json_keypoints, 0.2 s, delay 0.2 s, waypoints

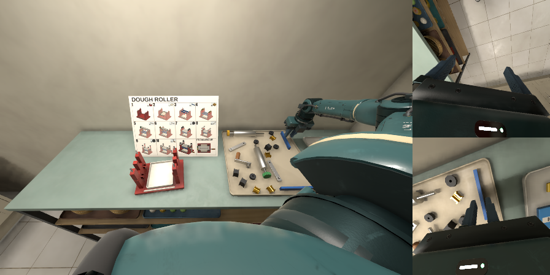R 344 -718 61, 17 -12 -98, -57 -82 0, 20. L 275 419 253, 0 0 -100, -50 87 0, 110. Base. Head -31 43. Camera 100 -43 564, 62 -38 -69, -52 -86 0
{"right": {"points": [323.3, -702.9, 177.9, 355.1, -701.1, 60.5, 332.1, -734.0, 60.6]}, "left": {"points": [274.2, 419.7, 372.9, 242.1, 475.7, 252.7, 307.2, 363.2, 253.1]}, "base": [0.0, 0.0, 0.000], "head": [-0.542, 0.755]}

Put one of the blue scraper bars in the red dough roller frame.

{"right": {"points": [330.9, -707.6, 170.4, 357.1, -701.2, 51.8, 334.1, -734.0, 51.7]}, "left": {"points": [274.0, 419.5, 372.9, 241.9, 475.5, 252.7, 307.0, 363.0, 253.2]}, "base": [-0.1, -0.1, 0.000]}
